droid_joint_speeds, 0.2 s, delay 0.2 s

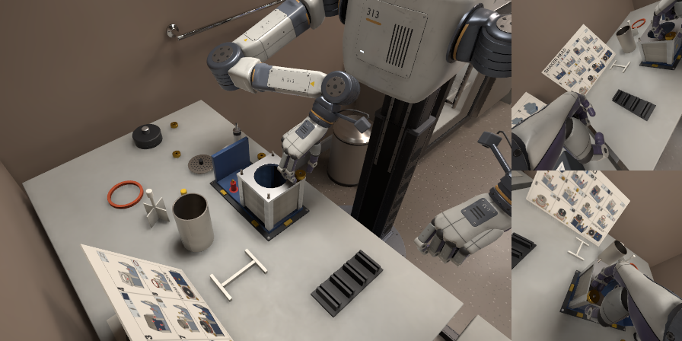R joints 68 15 -87 123 35 -114 108, 419 5 1032, 0 0 -100, 97 -23 0, 37, tips 15 21 125, 24 73 125, 7 72 125, -9 40 64, -21 39 59. L joints 76 94 -80 125 87 -50 4, 433 354 1098, 0 0 -100, -88 48 0, 20, tips 17 -23 106, 17 -72 108, 6 -44 74, -10 -40 66, -22 -39 59. Torso joints 809. Base. Camera 907 404 1678, -46 -53 -71, -73 68 -3

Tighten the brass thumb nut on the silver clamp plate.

[0.17, 0.37, -0.10, 0.27, 0.00, 0.76, -0.80, 0.62, 0.000, 0.000, 0.000, 0.000, 0.000, 0.000, 0.000, 0.000, 0.000, 0.001, 0.005, 0.003, 0.000, 0.000, 0.000, 0.01, -0.01, 0.01, 0.01, -0.01, -0.02, 0.02, 0.79, 0.000, 0.000, 0.000, 0.000, 0.000, 0.000, 0.000, 0.000, 0.000, 0.000, 0.000, 0.000, 0.000, 0.000, 0.000, -0.003, 0.000, 0.000, 0.00]
